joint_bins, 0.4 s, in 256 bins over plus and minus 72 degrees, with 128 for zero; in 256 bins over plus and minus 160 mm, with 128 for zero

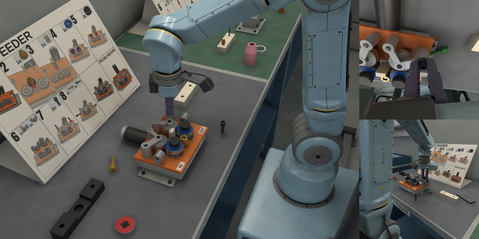R joints -14 4 5 117 -20 70 -23, 404 119 87, 0 0 -100, 40 -92 0, 12. Torso joints 356. Camera 63 773 698, 33 -68 -66, -91 -41 -3

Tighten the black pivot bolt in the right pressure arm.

125 129 124 127 128 128 205 1 128
